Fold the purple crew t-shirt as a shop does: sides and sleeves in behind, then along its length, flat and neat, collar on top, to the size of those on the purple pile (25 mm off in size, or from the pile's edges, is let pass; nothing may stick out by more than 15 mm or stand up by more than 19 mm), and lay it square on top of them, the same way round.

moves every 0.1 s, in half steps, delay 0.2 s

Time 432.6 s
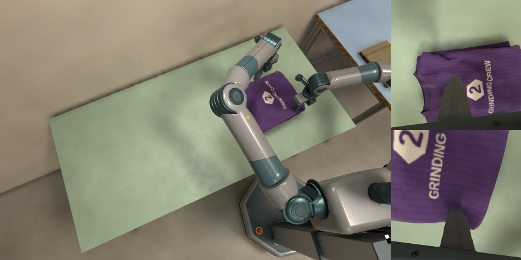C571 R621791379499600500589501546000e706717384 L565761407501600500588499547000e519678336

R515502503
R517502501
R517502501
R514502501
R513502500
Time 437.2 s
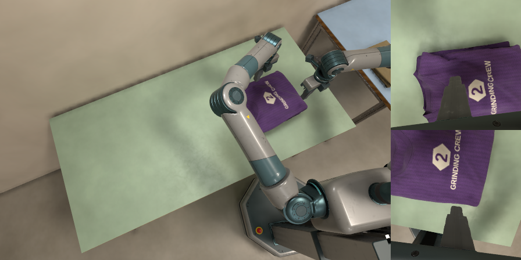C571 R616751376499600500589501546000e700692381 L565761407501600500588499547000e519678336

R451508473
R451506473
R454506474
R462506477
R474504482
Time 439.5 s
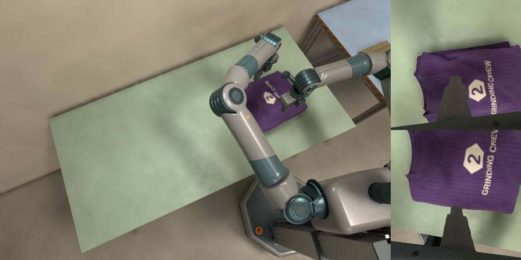C571 R593762364500600500589501546000e677696381 L565761407501600500588499547000e519678336

R469558476
R472558479
R477558483
R484558487e482534500
R488558489e484534500
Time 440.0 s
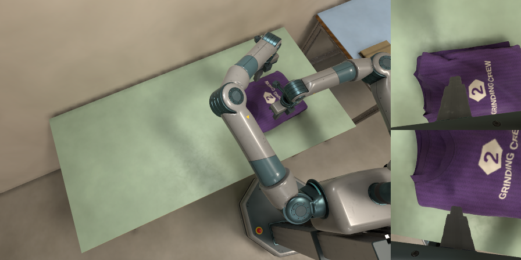C571 R587772360500600500589501546000e669702381 L565761407501600500588499547000e519678336

R491556492e487532500
R495552494
R496548495
R499542496
R499536496
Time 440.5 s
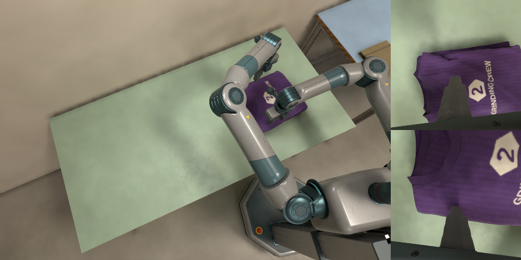C571 R584784358499600500589501546000e666708381 L565761407501600500588499547000e519678336

R500526497
R500520497
R500512500
hold
R500502503
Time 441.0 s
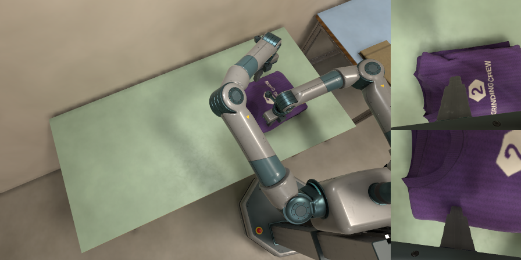C571 R583790358499600500589501546000e665713381 L565761407501600500588499547000e519678336

R498500504
R498500507
R498500507
R497500508
R497500508
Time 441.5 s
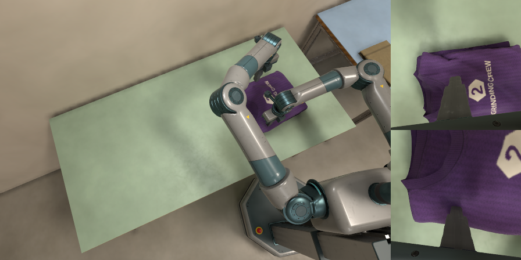C571 R583791359499600500589501546000e664713381 L565761407501600500588499547000e519678336

R497500508
R498500510
R498500507
R498500507
R498500507
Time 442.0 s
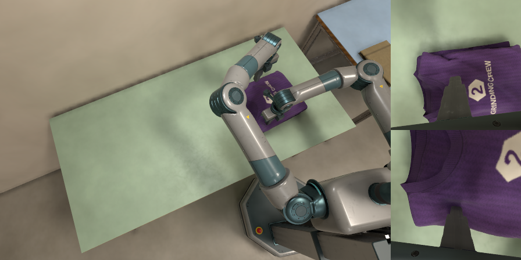C571 R582791360499600500589501546000e664713381 L565761407501600500588499547000e519678336

hold
hold
hold
R501500502
hold
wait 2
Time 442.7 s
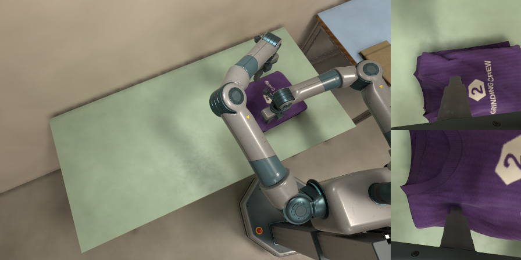C571 R581791361499600499589501546000e664714381 L565761407501600500588499547000e519678336

R502492499
R502484499
R503472500
R504464499
R504456499
R506450498
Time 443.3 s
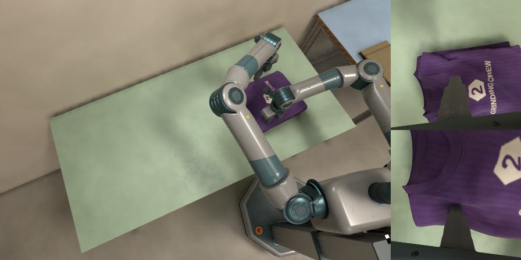C571 R581789362499600500589501546000e664713381 L565761407501600500588499547000e519678336

R507444499
R511440501
R515438503
R518436503
R525436505
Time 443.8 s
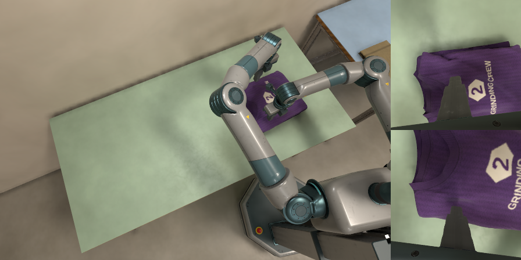C571 R582779362499600500589501546000e665707380 L565761407501600500588499547000e519678336

R531436508
R538438510
R543440513
R547444515
R548446517
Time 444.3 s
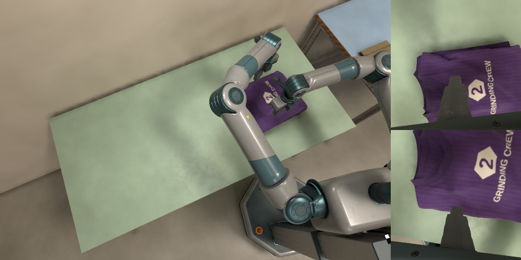C571 R587767364499600500589501546000e670700381 L565761407501600500588499547000e519678336

R551452517
R550456515
R546462516
R543468513
R537474513
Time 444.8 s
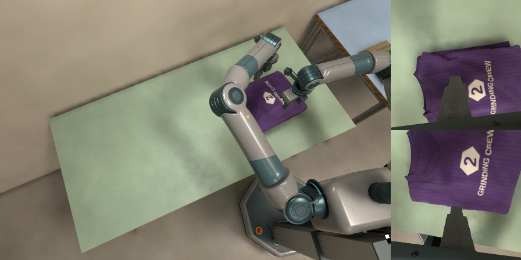C571 R596758367499600500589501546000e679695381 L565761407501600500588499547000e519678336

R532480510
R521486506
hold
hold
hold
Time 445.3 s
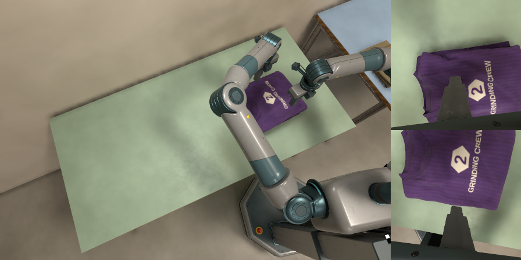C571 R602754369499600500589501546000e686693382 L565761407501600500588499547000e519678336

hold
R514496504e513496500 L491496492
R525494510 L480494486
R538492517 L466490479
R545490519 L458488475
R549490521 L454488474
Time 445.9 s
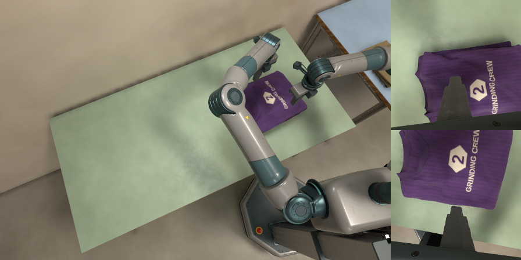C571 R604753371499600500589501546000e688692381 L563760406501600500588499547000e518678335

R551490522 L453490472
R548490522 L457490474
R542492519 L462492477
R529494512 L473492484
R518496506
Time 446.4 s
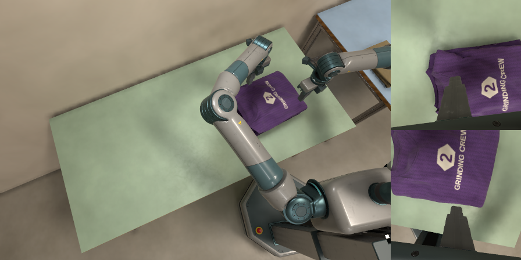C571 R613752375499600500589501546000e697692382 L554759401501600500588499547000e511677330

hold
hold
hold
R502498499
R502498499500500500514 L502496496500500500514
R508494501500500500509 L496492493500500500509
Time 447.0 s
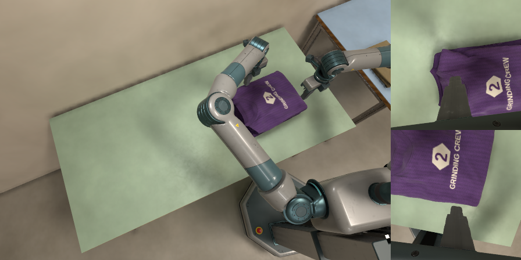C571 R616751376499600500589501546000e701692381 L552758400501600500588499547000e508677327

R517488504500500500507 L491484487500500500519
R526480509 L485474479
R533476511500500500518 L479466473500500500534
R540472516 L476460468
R546470516500500500516 L472456464500500500540
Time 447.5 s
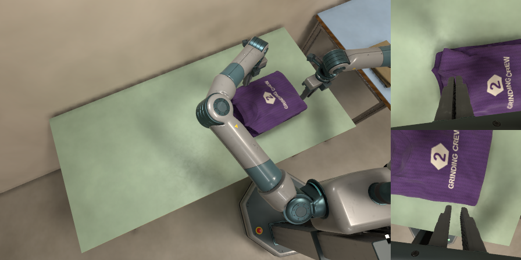C571 R617750377499600500589501546019e702692381 L551757399501600500588499547002e507676326

R551466520 L468450462500500500540
R552464521500500500517e546486490 L465448459498500501540e479478460
R555462521 L464444457498500501520
R555462521500500500514 L465444456498500501533
R555462521 L464446457
